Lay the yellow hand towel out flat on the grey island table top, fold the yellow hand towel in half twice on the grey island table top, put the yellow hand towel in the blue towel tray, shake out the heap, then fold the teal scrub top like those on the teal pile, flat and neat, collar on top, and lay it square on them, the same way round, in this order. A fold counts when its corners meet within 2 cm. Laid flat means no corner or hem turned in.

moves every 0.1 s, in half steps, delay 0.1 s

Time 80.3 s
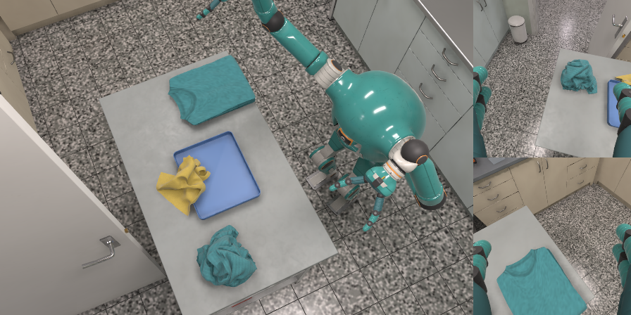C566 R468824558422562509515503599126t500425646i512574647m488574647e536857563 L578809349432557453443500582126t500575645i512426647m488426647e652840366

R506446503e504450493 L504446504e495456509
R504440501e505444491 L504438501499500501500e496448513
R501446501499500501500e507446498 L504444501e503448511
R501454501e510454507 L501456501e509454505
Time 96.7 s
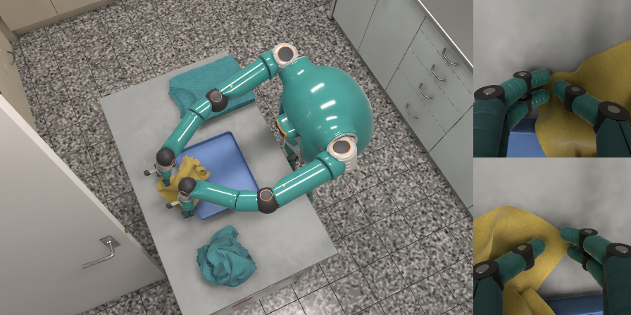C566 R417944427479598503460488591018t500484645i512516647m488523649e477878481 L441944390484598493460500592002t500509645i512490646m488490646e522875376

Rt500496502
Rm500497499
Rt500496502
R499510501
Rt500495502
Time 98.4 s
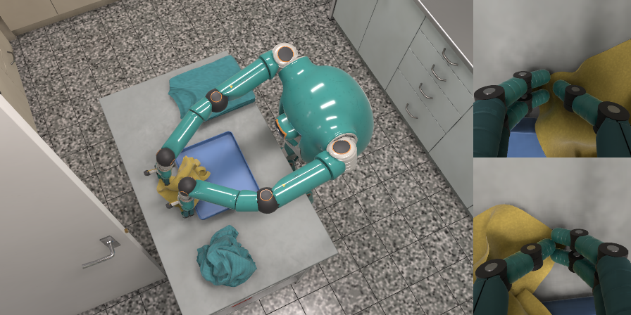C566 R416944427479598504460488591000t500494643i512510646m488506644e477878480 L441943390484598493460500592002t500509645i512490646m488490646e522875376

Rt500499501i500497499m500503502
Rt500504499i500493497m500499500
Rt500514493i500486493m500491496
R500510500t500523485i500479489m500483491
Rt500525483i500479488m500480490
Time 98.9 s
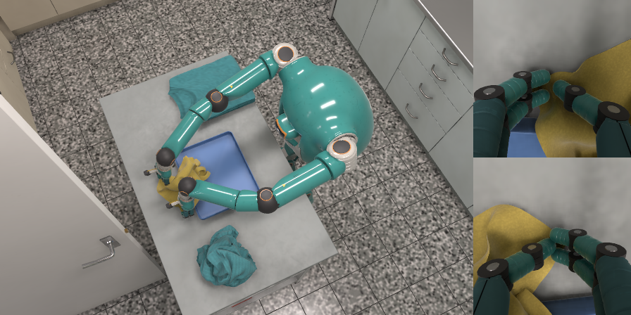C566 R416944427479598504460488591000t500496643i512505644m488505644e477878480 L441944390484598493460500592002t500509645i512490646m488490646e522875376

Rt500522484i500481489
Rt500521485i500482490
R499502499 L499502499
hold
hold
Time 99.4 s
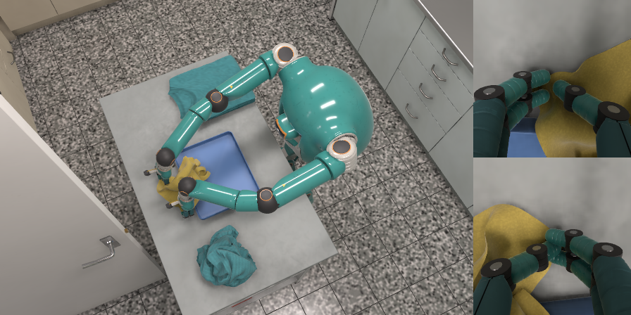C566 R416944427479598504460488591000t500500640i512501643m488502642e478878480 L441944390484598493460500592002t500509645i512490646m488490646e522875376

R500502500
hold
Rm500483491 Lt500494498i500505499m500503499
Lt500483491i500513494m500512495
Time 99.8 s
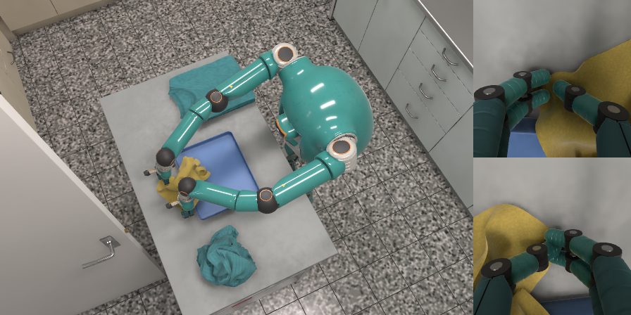C566 R416944427479598504460488591000t500501640i512501643m488501642e477878480 L441943390484598493460500592002t500509645i512490646m488490646e522875376

Ri500482490 L500502500t500473483i500521489m500520489
Lt500474482i500522488m500523488
Lt500480486i500518490
Rt500521486 L500500500t500483488i500517491m500514493
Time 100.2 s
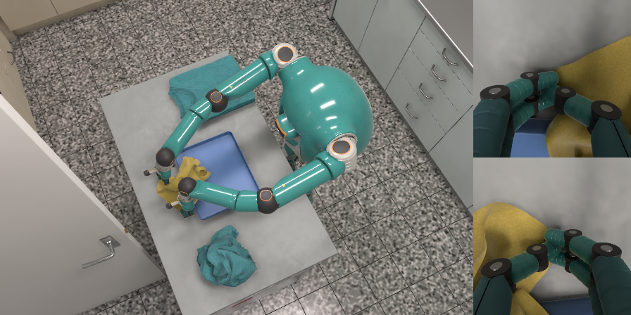C566 R416944427479598504460488591000t500501640i512500643m488501643e477878480 L441944390484598493460500592000t500496639i512499642m488501641e522875375

Lm500513493
R500500500 Lt500482487i500517491m500513493
Rt500521485
Rm500483490
Rt500521485 Lm500513492
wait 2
R500496500 L500496500
R500486500 L500486500t500482487
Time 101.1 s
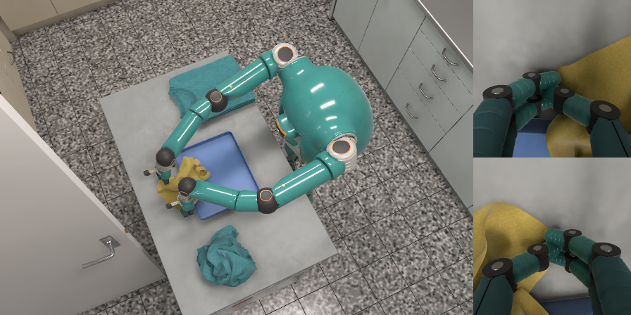C566 R416944427479598504460488591000t500501641i512500643m488501643e477878481 L441943390484598493460500592000t500496639i512500643m488502641e522875375

R500478500 L500480500
R500476500 L500478500m500513493
R500478500 L501478501t500482487
R500478500 L501478501
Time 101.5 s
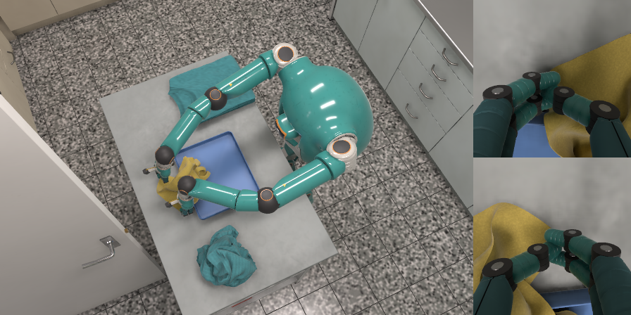C566 R416939427479598504460488591000t500501641i512500643m488501643e476875482 L441938390483598493460500592000t500496639i512500643m488503641e522872375

R500484500 L501484501i500517491
R500492500 Lm500513493
Lt500482487i500518490
Lt500481487
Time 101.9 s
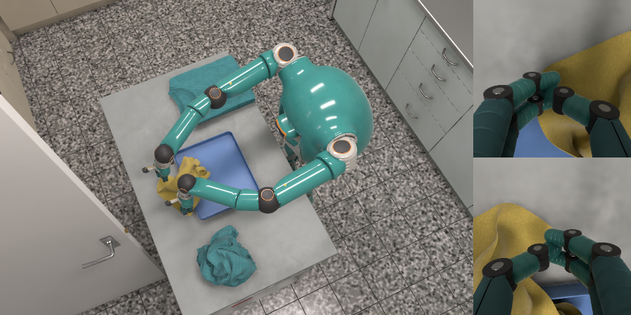C566 R416937427479598504460488591000t500501641i512500643m488501643e476873482 L441936390484598493460500592000t500495640i512500643m488504641e522871375

Lt500484489i500514492m500511493
Lt500489493i500511495m500507496
Lt500507505i500491505m500486507
Lt500539514i500458510m500459512
Lt500572507i500443507m500436509
Li500438500m500430502
Lt500542495
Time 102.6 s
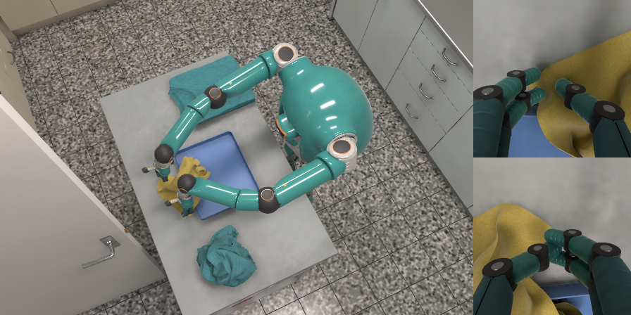C566 R416937427479598504460488591000t500501641i512500643m488501643e476873482 L441936390484598493460500592067t500543653i512458654m488460654e522871375

Lt500520494i500477494m500477494
Lt500508497
Lt500506498
Rt500515489i500483490m500484491 Lt500504499
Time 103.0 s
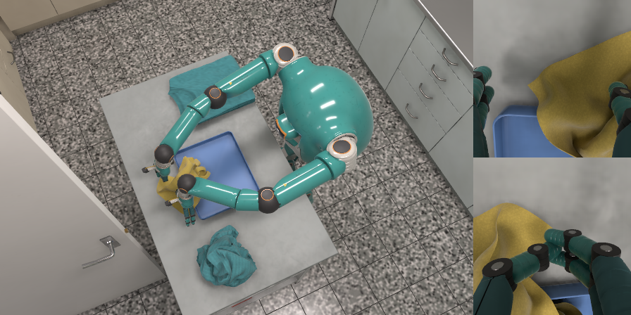C566 R416937427479598504460488591000t500501641i512500643m488501643e476874482 L441936390484598493460500592126t500572647i512427647m488427647e522871375

Rt500508497i500496499m500496500
Rt500478510i500516506m500522508 Lt500501500
Rt500448511i500554508m500548509
Rt500430504i500563504m500569502 Lt500499500
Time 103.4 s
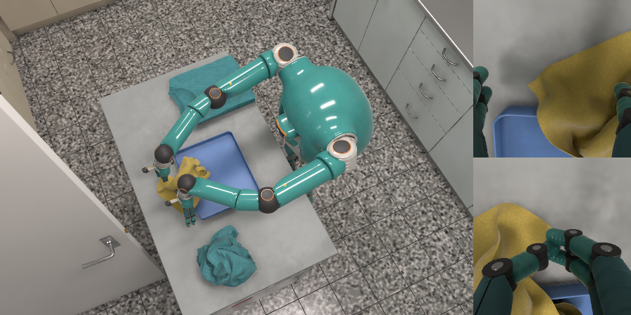C566 R416937427479598504460488591000t500493646i512507647m488510648e476874482 L441936390484598493460500592126t500576646i512426647m488426647e522871375

Rt500448497m500554496
Rt500470494i500526496m500530494
Rt500486496i500516495m500512496
Rt500493497
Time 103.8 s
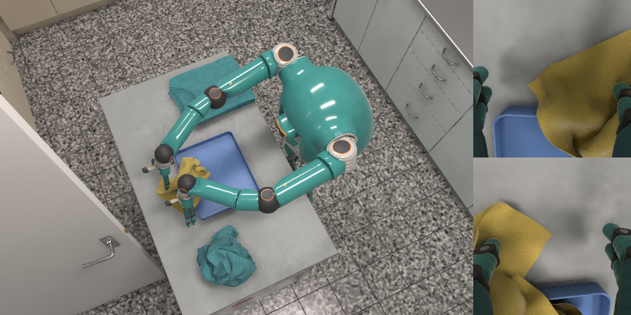C566 R416937427479598504460488591122t500430648i512566650m488571648e476874482 L441936390484598493460500592126t500575646i512426647m488426647e522871375

Rt500497498
hold
hold
hold
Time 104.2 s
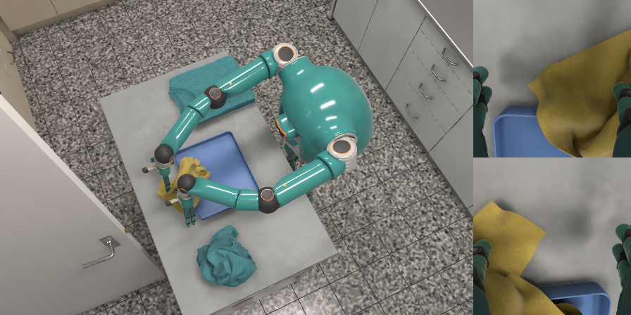C566 R416937427479598504460488591126t500425645i512574647m488574647e476874482 L441936390484598493460500592126t500575646i512426647m488426647e522871375

L500500503501500496500t500499500i500501500m500501500
L499500507504500490500t500491500i500509500m500509500
L498500509505500488500t500489500i500512500m500511500
L499502507504500490500t500489499i500510499m500510499
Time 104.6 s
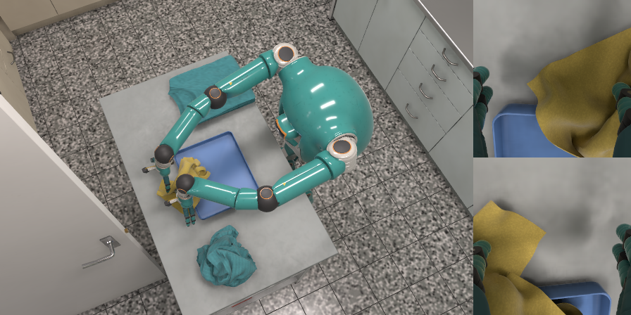C566 R416937427479598504460488591126t500425645i512574647m488574647e476874482 L441936391487599494460500592126t500572646i512429647m488429647e521872377

L499502507504500490500t500492499i500510499m500509499
L499502510505500488500t500493499i500510499m500510499
L499500510505500488500t500494500i500512500m500511500
L500504508505502491500t500494500i500512500m500512500
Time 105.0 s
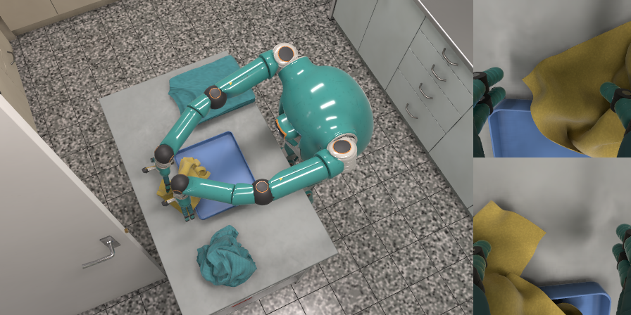C566 R416937427479598504460488591126t500425645i512574647m488574647e476874482 L441937393496600498460500592096t500558645i512445646m488445647e517873386

L500512506503500494500t500493500i500513500m500512500
L500522500t500492500i500512500m500512500
L499526499500500500500t500492500i500505500m500510500
L499524499t500492500i500505500m500505500
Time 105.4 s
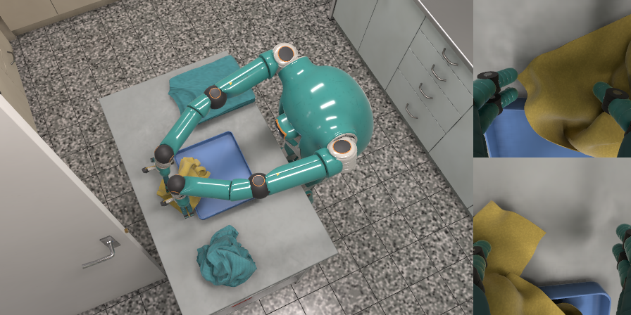C566 R416937427479598504460488591126t500425645i512574647m488574647e476874482 L441940394500600500460500592074t500550645i512460646m488459647e515876390

L500514500t500491500i500504500m500504500
Lt500491500
Lt500498500i500504500m500505500
Lt500488498i500512498m500512498
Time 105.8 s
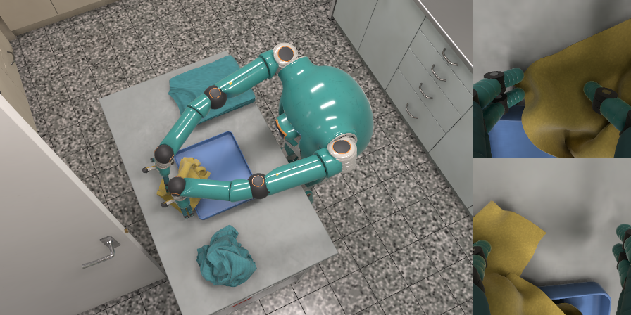C566 R416937427479598504460488591126t500425645i512574647m488574647e476874482 L441942394500600500460500592059t500540645i512464647m488463647e515877390

L500502500t500497500i500502500m500502500
L500504500i500497500m500497500
L500506500i500494501
L500508500
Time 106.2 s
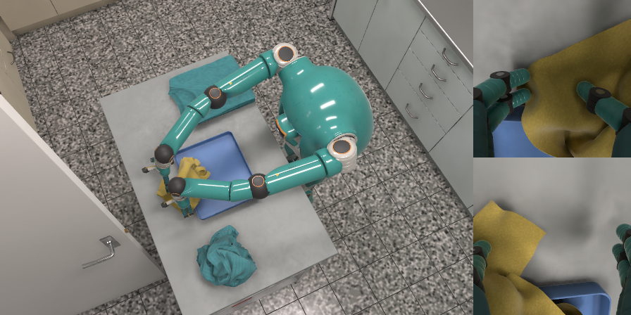C566 R416937427479598504460488591126t500425645i512574647m488574647e476874482 L441943394500600500460500592051t500535645i512468646m488468646e515877390

L500508500t500501500
L500508500
L500508500
L500510500m500499501
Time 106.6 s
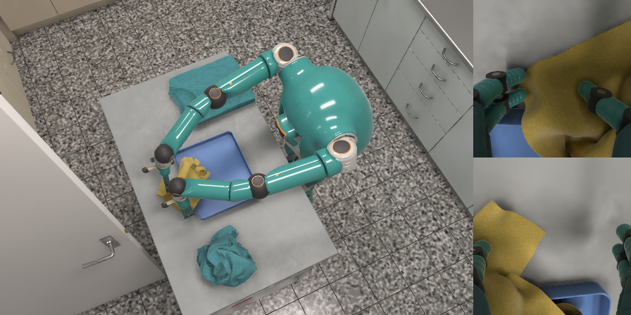C566 R416937427479598504460488591126t500425645i512574647m488574647e476873482 L441944394500600500460500592055t500537645i512465647m488465646e515877390

hold
Lm500498501
Li500499500
hold
L500508500
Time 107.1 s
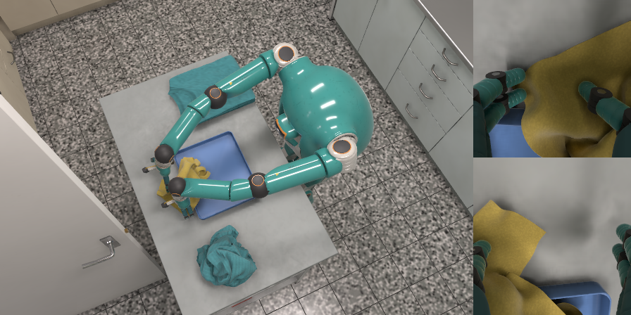C566 R416937427479598504460488591126t500425645i512574647m488574647e476874482 L441944394500600499460500592055t500537645i512464647m488465646e515878391

hold
Lm500498502
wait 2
Lt500496500i500504500m500503500
Lt500485497i500512498m500511498
L500508500t500475493i500520496m500519496
Lt500476493i500518496m500520496
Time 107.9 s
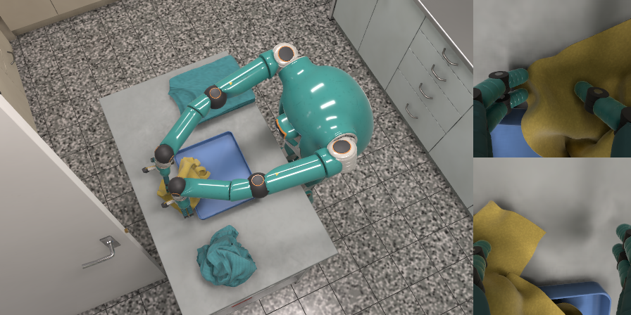C566 R416937427479598504460488591126t500425645i512574647m488574647e476874482 L441944394500600499460500592033t500524643i512474645m488473645e515878391

Lt500485496i500513498m500515498
L500504500t500496501i500506500m500507500
L500504500t500502504i500502502m500501502
L500506500t500504504i500499502
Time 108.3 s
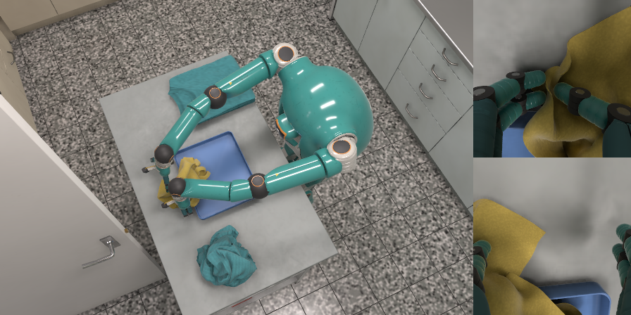C566 R416937427479598504460488591126t500425645i512574647m488574647e476873482 L441945394500600500460500592008t500511640i512486643m488487643e515878390

Lt500503503m500498503
L500510500t500502502
L500510500t500503502i500498502
Lm500497502
L500510500t500504501i500498501m500496502
Lt500508501i500494501m500492502
L500508500t500512502i500490502m500488503
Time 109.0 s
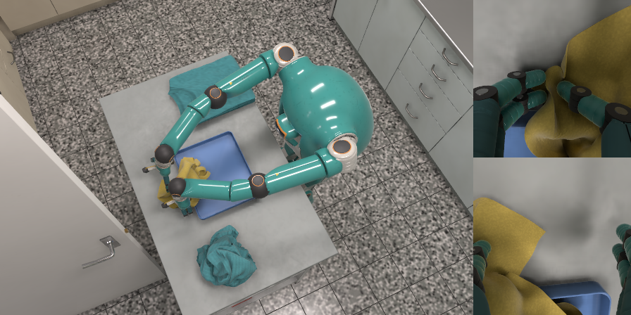C566 R416937427479598504460488591126t500425645i512574647m488574647e476874482 L441944394499600500460500592011t500514644i512485645m488487644e515878390

Lt500512502i500489502m500487503
Lt500510502i500489502m500487503
Lt500508501i500491501m500488502
L501508499t500507501i500492501m500488502
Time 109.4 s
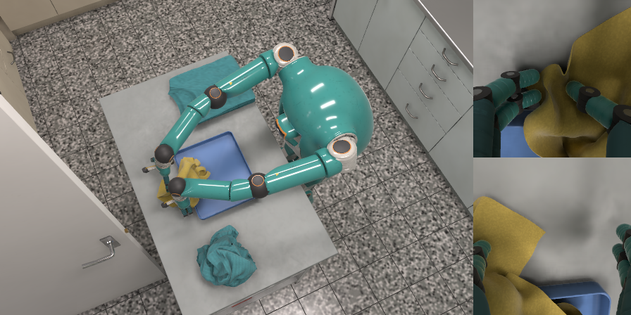C566 R416937427479598504460488591126t500425645i512574647m488574647e476874482 L441944394499600500460500592030t500525645i512477646m488479645e515878391

Li500493501m500489502
Lt500496499i500502500m500500501
Lt500482495i500514497m500512498
Lt500470488i500523493m500522494
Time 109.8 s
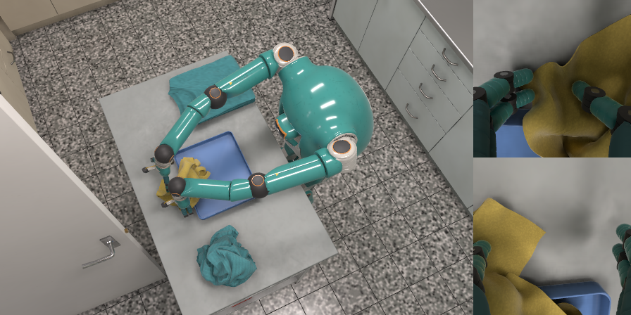C566 R416937427479598504460488591126t500425645i512574647m488574647e476874482 L441944394500600500460500592036t500528645i512473646m488475646e515878390

Lt500469485i500526490m500525491
Lt500478490i500519493m500520493
L500502500t500490497i500511497m500510497
L500504500t500495500i500507499m500506499
